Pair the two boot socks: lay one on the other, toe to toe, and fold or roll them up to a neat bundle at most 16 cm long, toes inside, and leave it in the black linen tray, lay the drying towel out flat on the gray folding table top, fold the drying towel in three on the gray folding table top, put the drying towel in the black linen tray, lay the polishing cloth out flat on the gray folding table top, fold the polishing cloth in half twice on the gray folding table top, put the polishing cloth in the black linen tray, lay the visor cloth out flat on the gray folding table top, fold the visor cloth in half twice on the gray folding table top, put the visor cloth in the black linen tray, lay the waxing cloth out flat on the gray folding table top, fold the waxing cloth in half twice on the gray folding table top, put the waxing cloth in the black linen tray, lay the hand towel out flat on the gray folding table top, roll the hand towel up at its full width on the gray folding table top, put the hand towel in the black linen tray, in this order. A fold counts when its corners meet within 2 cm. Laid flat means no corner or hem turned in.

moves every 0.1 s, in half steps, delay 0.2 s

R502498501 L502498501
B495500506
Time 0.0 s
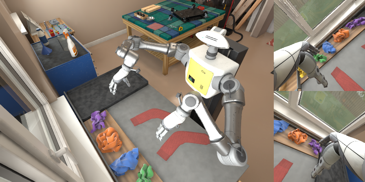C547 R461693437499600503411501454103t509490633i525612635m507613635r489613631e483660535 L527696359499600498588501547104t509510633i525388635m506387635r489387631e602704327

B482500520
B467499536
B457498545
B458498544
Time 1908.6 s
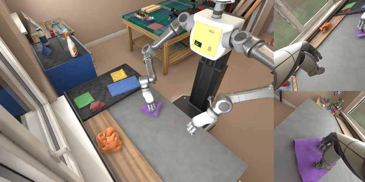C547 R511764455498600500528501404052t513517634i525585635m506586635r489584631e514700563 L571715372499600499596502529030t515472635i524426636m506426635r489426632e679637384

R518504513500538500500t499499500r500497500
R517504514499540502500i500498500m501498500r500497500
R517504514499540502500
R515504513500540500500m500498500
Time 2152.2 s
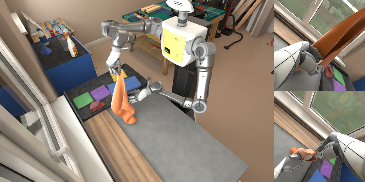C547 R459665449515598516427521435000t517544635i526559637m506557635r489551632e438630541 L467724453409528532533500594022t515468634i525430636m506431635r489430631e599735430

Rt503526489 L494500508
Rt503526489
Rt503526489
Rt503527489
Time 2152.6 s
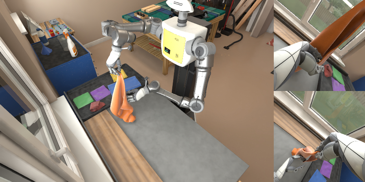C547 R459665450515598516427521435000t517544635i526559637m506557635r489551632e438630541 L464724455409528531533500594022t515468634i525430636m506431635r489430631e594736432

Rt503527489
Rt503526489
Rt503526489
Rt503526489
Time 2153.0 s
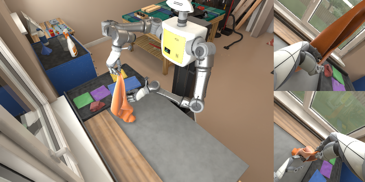C547 R459665449515598516427521435000t517544635i526559637m506557635r489551632e438630541 L464724455409528532533500594022t515468634i525430636m506431635r489430631e594736432

Rt503527489
Rt503527489
Rt503526489
Rt503526489 L503498500
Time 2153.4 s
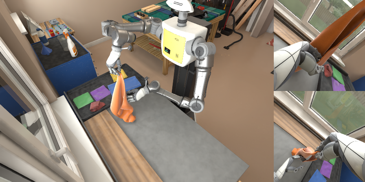C547 R459665449515598516427521435000t517544635i526559637m506557635r489551632e438630541 L464724455409528532533500594022t515468634i525430636m506431635r489430631e594736432

Rt503526489
Rt503527489
Rt503527489
Rt503526489
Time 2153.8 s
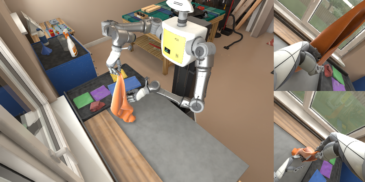C547 R459665449515598516427521435000t517544635i526559637m506557635r489551632e438630541 L465724455409528532533500594022t515468634i525430636m506431635r489430631e594735432

Rt503526489
Rt503526489
Rt503527489
Rt503527489
Rt503526489
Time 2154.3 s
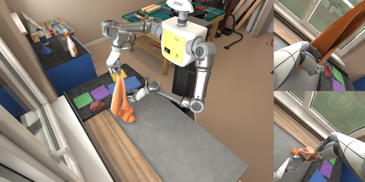C547 R459665449515598516427521435000t517544635i526559637m506557635r489551632e438630541 L465724455409528532533500594022t515468634i525430636m506431635r489430631e594735432

Rt503526489
Rt503526489
Rt503527489
Rt503527489
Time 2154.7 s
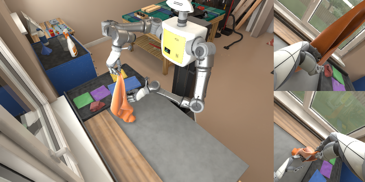C547 R459665449515598516427521435000t517544635i526559637m506557635r489551632e438630541 L465724455409528532533500594022t515468634i525430636m506431635r489430631e594735432

Rt503526489
Rt503526489
Rt503526489 L500500500t501495500i500505500m500503500r500503500
Rt503527489 L497500500t501494500i500507500m500505500r500505500
Rt503527489 L494498501t501494500i500507499
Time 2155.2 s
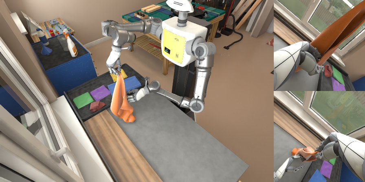C547 R459665449515598516427521435000t517544635i526559637m506557635r489551632e438630541 L465724455409528532533500594022t515468634i525430636m506431635r489430631e594735432

Rt503526489 L494498501t501495500i500507499m500505500r500505500
Rt503526489 Lt501496500i500506500m500505500r500505500
Rt503526489 Lt501496500m500505500r500505500
Rt503527489 Lt501496500i500505500m500505500r500505500
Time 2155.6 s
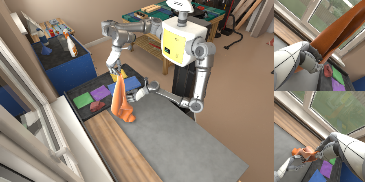C547 R459665449515598516427521435000t517544635i526559637m506557635r489551632e438630541 L463725455409528532533500594007t517461634i525439635m506437635r489436631e593735432

Rt503527489 Lt501495500i500506499m500505500r500505500
Rt503526489 Lt501495500i500507499m500505500r500505500
Rt503526489 Lt501493500m500506500r500505500
Rt503526489 Lt501497499m500506499r500505500
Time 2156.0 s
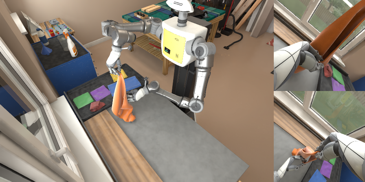C547 R459665449515598516427521435000t517544635i526559637m506557635r489551632e438630541 L463725455409528532533500594000t517459635i525443636m507442636r489442631e593735432

Rt503527489 Lt501491497i498505498m500503498r500504500
Rt503527489 Lt502485495i498508497m499505497
Rt503526489 Lt502482495i498509497m499505497
Rt503526489 Lt502482495
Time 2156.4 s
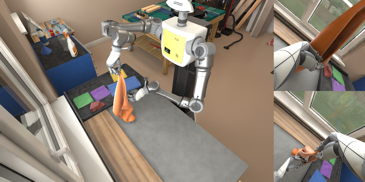C547 R459665449515598516427521435000t517544635i526559637m506557635r489551632e438630541 L463725455409528532533500594000t517460636i526445636m507444636r489448631e593735432

Rt503526489 Lt502481494i497510496m500506497
Rt503527489 Lt503475491i495514495m500508496
Rt503527489 Lt503474490i495514494m500509496
Rt503526489 Lt503474490
Rt503526489 Lt503474490i496515494
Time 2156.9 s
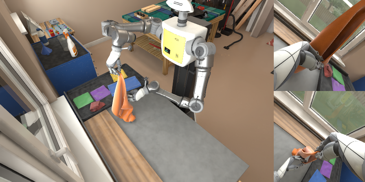C547 R459665449515598516427521435000t517544635i526559637m506557635r489551632e438630541 L463725455409528532533500594000t517458636i526445636m507444636r489448631e593735432

Rt503527489 Lt503474490
Rt503527489 Lt503474490
Rt503527489 Lt503474490
Rt503526489 Lt503474490
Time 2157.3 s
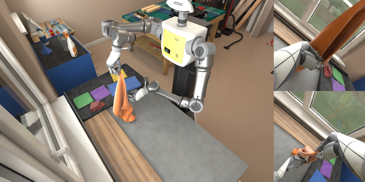C547 R459665449515598516427521435000t517544635i526559637m506557635r489551632e438630541 L463725455409528532533500594000t517458636i526445636m507444637r489448631e593735432

Rt503526489 Lt503474490
Rt503527489 Lt503474490
Rt503527489 Lt503474490
Rt503527489 Lt503474490
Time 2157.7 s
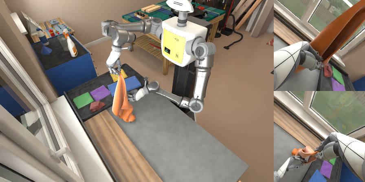C547 R459665449515598516427521435000t517544635i526559637m506557635r489551632e438630541 L463725455409528532533500594000t517458636i526445636m507444637r489448631e593735432

Rt503526489 Lt503474490
Rt503526489 Lt503474490
Rt503527489 Lt503474490
R502496501500502500500t503527489 L510494497498502496500t503474490
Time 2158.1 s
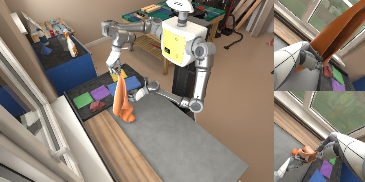C547 R459665449515598516427521435000t517544635i526559637m506557635r489551632e438630541 L463725455409528532533500594000t517458636i526445636m507444637r489448631e593735432

R502494501500506500500t503527489 L517488493496504492500t503474490
R502490501500510500500t503526489 L528480488495506489500t503474490
R500488503500512500500t503526489 L536476484493508485500t503474490e511464439
R500486503500514500500t503526489 L541472480493510483500t503474490
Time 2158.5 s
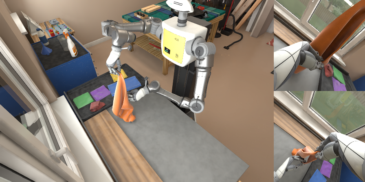C547 R459665449515598515426522437000t517544635i526559637m506557635r489551632e438630541 L465724454411531532534500594000t517458636i526445636m507444637r489448631e594734430

R500486503500514500500t503527489 L539470479491510481500t503474490
R501488506500514500500t503527489 L535468478491510481500t503474490
R500488507499514502500t503526489 L530468477491510481500t503474490
R498488506499514502500t503526489e504484498 L527468475490510483500t503474490e498438433
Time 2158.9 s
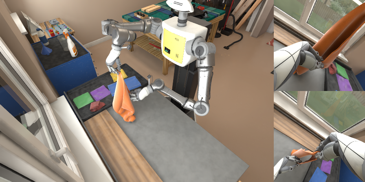C547 R458663449517598514420522444000t517544635i526559637m506557635r489551632e439628540 L473719450417543536540500592000t517458636i526445636m507444637r489448631e597726417

R499488504500512500500t503526489e506476499 L525466471490510483500t503474490
R499488504500512500500t503526489e506472499 L523466470488510482500t503474490
R501488506500512500500t503526489e507474500 L522464472485508482500t503474490
R500486507500514500500t503526489e507474500 L520464472484508484500t503474490
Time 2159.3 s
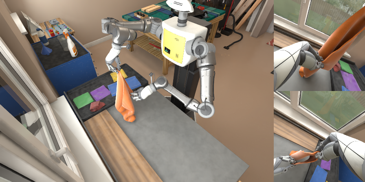C547 R458661450518598512415521453000t517544635i526559637m506557635r489551632e439624540 L479713444426555538547501588000t517458636i526445636m507444637r489448631e598714404

R500488507500514500500t503526489e507476500 L520464472483508486500t503474490
R498486506500512500500t503526489e507474500 L518462471485508487500t503474490
R498490506500512500500t503526489e507476500 L520462472486508485500t503474490
R497488505500512500500t503526489 L520460472484508484500t503474490
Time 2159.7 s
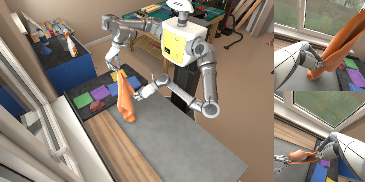C547 R458658450519598510410521461000t517544635i526559637m506557635r489551632e441618541 L483706438435567536552504585000t517458636i526445636m507444637r489448631e598700393

R495488504500512500500t503526489 L518458474484508484500t503474490
R497490505500512500500t503526489 L516462477486508485500t503474490
R498492506500510500500t503526489e506484499 L506464487485508490500t503474490e485512507
R498492506500508500500t503526489 L506466487487506491500t503474490e468624560
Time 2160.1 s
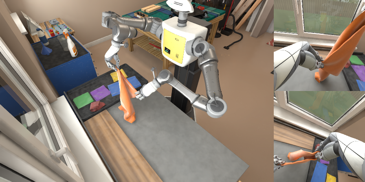C547 R457657451520598509407522469000t517544635i526559637m506557636r489551632e442614541 L488698431445577532558507581000t517458636i526445636m507444637r489448631e599685385

R497490505499510502500t503526489e507480500 L514468480489506488500t503474490e448658588
R495490507499512502500t503526489 L517468475486506485500t503474490e446594563
R495490507500512500500t503526489e507482497 L512464479483506486500t503474490e454516517
R497490505500512500500t503526489 L507462480484504489500t503474490
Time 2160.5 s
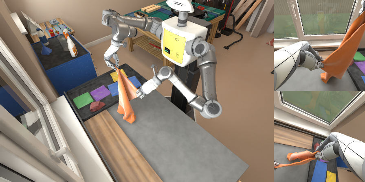C547 R456655451520598507405521476000t517544635i526559637m506557636r489551632e443611541 L490691427454584528563509577000t517458636i526445636m507444637r489448631e594700393

R495492504500512500500t503526489 L505458479482504490500t503474490
R496492502500512500500t503526489 L504456476482504490500t503474490
R493490503500512500500t503527489e506490492 L500456476484504491500t503474490
R492490501500512500500t503527489e509484494 L496456475485504490500t503474490
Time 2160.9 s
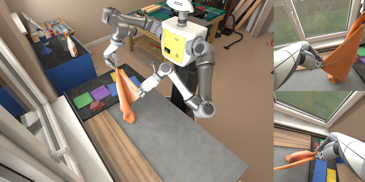C547 R455654451521598505404521485000t517544635i526559637m506557636r489551632e444608541 L492684422463591519567512574000t517458636i526445636m507444637r489448631e587698393

R492490501500512500500t503526489e511482495 L492454473485504490500t503474490
R490492500499512502500t503527489 L488454475484506491500t503474490
R488492499499512502500t503527489e507488493 L486454475484504491500t503474490e486434478
R487494501500512500500t503527489 L483456476484504491500t503474490e493422475
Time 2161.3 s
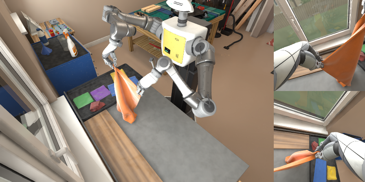C547 R453652451522598504403522494000t517544635i526559637m506557636r489551632e446604540 L491675416470595510570515570000t517458636i526445636m507444637r489448631e582687388

R487492501500512500500t503527489 L482458477484504491500t503474490
R487492501500512500500t503527489 L481460479486504492500t503474490
R487494498500510500500t503527489 L477464484487504494500t503474490e484446489
R485494497499510502500t503527489 L474464484488504496500t503474490e492438487
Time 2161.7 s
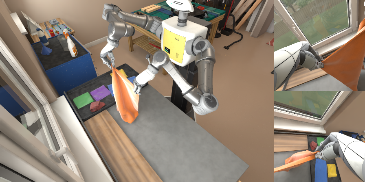C547 R450651450522598501402522502000t517544635i526559637m506557636r489551632e447602539 L488666410477597500573518566000t517458636i526445636m507444637r489448631e579673383

R483494496499510502500t503527489e506498487 L473462483490504500500t503474490
R481494496500508500500t503527489e511488488 L473462483492502501500t503474490
R477496494500508500500t503527489e513484485 L471466482492502501500t503474490
R474494492500510500500t503527489 L468470483492502501500t503474490
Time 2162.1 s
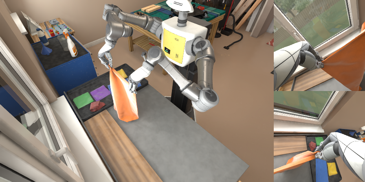C547 R447650448521598500403521510000t517544635i526559637m507557636r489551632e448602537 L482659405480598492576520562000t517458636i526445636m507444637r489448631e576661381

R472494490499510502500t503527489 L467470484492502501500t503474490
R474496489499508502500t503527489 L468472487492502501500t503474490
R476496493499506502500t503527489 L471476489493502500500t503474490
R482498497500504500500t503527489 L479482492t503474490
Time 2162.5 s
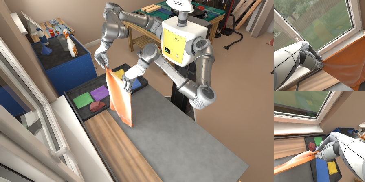C547 R442650445522598498404522516000t517544635i526559637m507557636r489551632e451600534 L476652401480597487577524560000t517458636i526445636m507444637r489448631e571656382

Rt503527489 L490488498497500500500t503474490
R500498503499502502500t503527489 Lt503474490
Rt503527489 L503498502499500502500t503474490
Rt503527489 Lt503474490
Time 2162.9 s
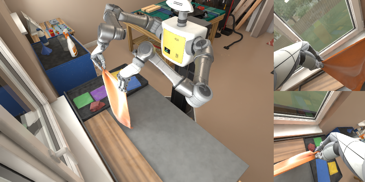C547 R437649443522598498404522519000t517544635i526559637m506557636r489551632e451601532 L471649398481597484577525558000t517457636i526445636m507444637r489448631e567654383

Rt503527489 Lt503474490
Rt503527489 Lt503474490
Rt503527489 Lt503474490
Rt503527489 Lt503474490
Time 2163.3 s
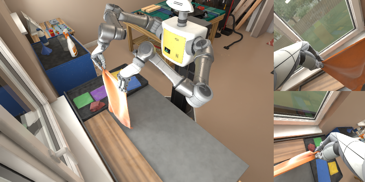C547 R438649443521598497404521520000t517544635i526559637m507557636r489551632e451600532 L471649398480597484577526558000t517457636i526445636m507444637r489448631e568654383

Rt503527489 Lt503474490
Rt503527489 Lt503474490
Rt503527489 Lt503474490
Rt503527489 Lt503474490
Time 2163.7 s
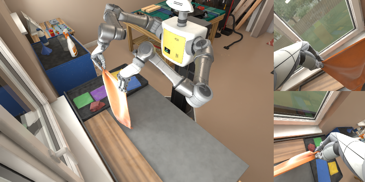C547 R438649443521598497404521520000t517544635i526559637m506557636r489551632e451601532 L471649398480597484577526558000t517457636i526445636m507444637r489448631e568654383

Rt503527489 Lt503474490
Rt503527489 Lt503474490
Rt503527489 Lt503474490
Rt503527489 Lt503474490
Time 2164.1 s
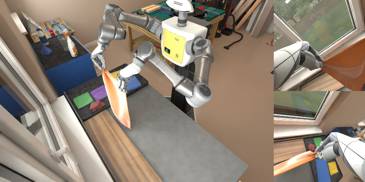C547 R438649443521598497404521520000t517544635i526559637m506557636r489551632e451600532 L471649398480597484577526558000t517457636i526445636m507444637r489448631e568654383

Rt503527489 Lt503474490
Rt503527489 Lt503474490
Rt503527489 Lt503474490
Rt503527489 Lt503474490
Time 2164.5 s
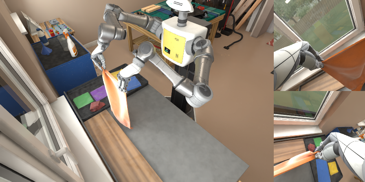C547 R438649443521598497404521520000t517544635i526559637m506557636r489551632e451600532 L471649398480597484577526558000t517457636i526445636m507444637r489448631e568654383

Rt503527489 Lt503474490
Rt503527489 Lt503474490
Rt503527489 Lt503474490
Rt503527489 Lt503474490
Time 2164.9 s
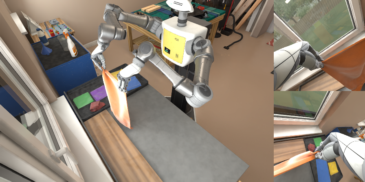C547 R438649443521598497404521520000t517544635i526559637m506557636r489551632e451600532 L471649398480597484577526558000t517457636i526445636m507444637r489448631e568654383

Rt503527489 Lt503474490
Rt503527489 Lt503474490
Rt503527489 Lt503474490
R498494499t503527489 L498494499t503474490
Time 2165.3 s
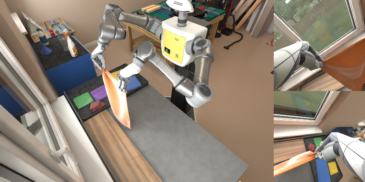C547 R438649443521598497404521520000t517544635i526559637m506557636r489551632e451600532 L471649398480597484577526558000t517457636i526445636m507444637r489448631e568654383

R494490491502498501500t503527489 L497488490499500502500t503474490
R490486479t503527489 L494480481498500503500t503474490
R489484468500498503500t503527489 L491476471497500505500t503474490
R488482465499498504500t503527489 L488474465497500505500t503474490
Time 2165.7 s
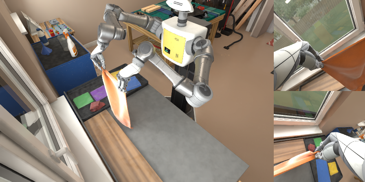C547 R437649442521598498404521519000t517544635i526559637m506557636r489551632e452600531 L470648397480597484577526558000t517457636i526445636m507444637r489448631e568653383

R485482465499498504500t503527489 L485474465497500505500t503474490
R486484468499498504500t503527489 L484478467497500505500t503474490
R486490471499496504500t503527489 L485484470497500505500t503474490
R487494474t503527489 L486488471497500505500t503474490
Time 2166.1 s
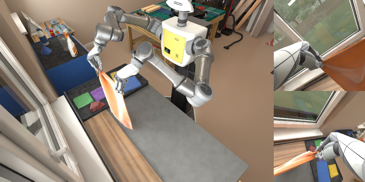C547 R434646435520598499404520518000t517544635i526559637m506557636r489551632e456601522 L468644391477596482576529558000t517457636i526445636m507444637r489448631e568651383

R486496475t503527489 L485492472497500505500t503474490e500498500
R483498476499498504500t503527489 L482494473497500505500t503474490
R483500476t503527489 L482496473497500505500t503474490
R483500476t503527489 L482496473t503474490
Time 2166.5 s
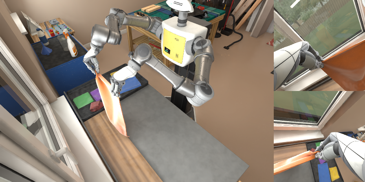C547 R431644428518598499403518516000t517544635i526559637m506557636r489551632e460603515 L464641382474595480575533557000t517457636i526445636m507444637r489448631e568650382

R482500477499498502500t503527489 L482496473498500503500t503474490
R483502479499498504500t503527489 L483496476497500505500t503474490
R487502484499498504500t503527489 L485496480495500504500t503474490
R492502487t503527489 L491496484t503474490
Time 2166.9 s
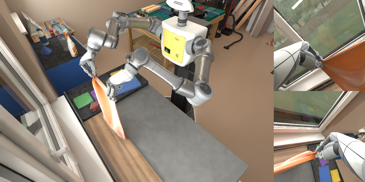C547 R427644421517599500403517515000t517544635i526559637m506557636r489551632e465606507 L460640376472594479575535556000t517457636i526445636m507444637r489448631e567650383

R495502494498498503500t503527489 L495496489498500503500t503474490
R500504497t503527489 L499498494t503474490
R502506501499500502500t503527489 L503502500498500503500t503474490
R505510506500502500500t503527489 L508508503t503474490
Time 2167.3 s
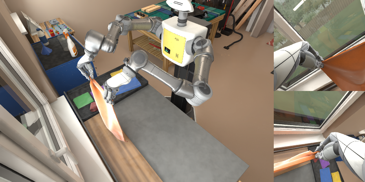C547 R425645417515599500402515514000t517544635i526559637m506557636r489551632e470608501 L458640371471593477574538556000t517457636i526445636m507444637r489448631e566651383

R509516509501502498500t503527489 L511514505t503474490
R512520511500502497500t503527489 L513520506t503474490
R512524511500502497500t503527489e494508505 L514524508t503474490
R512524514500502497500t503527489 L515526510t503474490
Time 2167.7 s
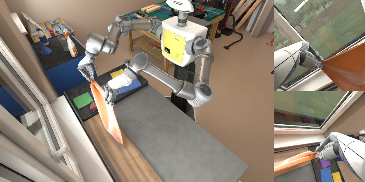C547 R425648417516599500402515514000t517544635i526559637m506557636r489551632e469609501 L459642371469592476574539555000t517457636i526445636m507444637r489448631e568653383

R516524516500504497500t503527489 L516526511t503474490
R511518515t503527489 L513520509t503474490
R505508511t503527489 Lt503474490
Rt503527489 Lt503474490
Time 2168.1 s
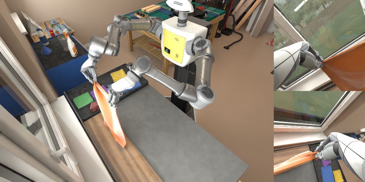C547 R428653418517598499403517516000t517544635i526559637m506557636r489551632e466610504 L461648372469592476573539555000t517457636i526445636m507444637r489448631e572657382

Rt503527489 Lt503474490
Rt503527489 Lt503474490
R503498507t503527489 L503496507t503474490
R508506513498502499500t503527489 L509504511t503474490e507500497
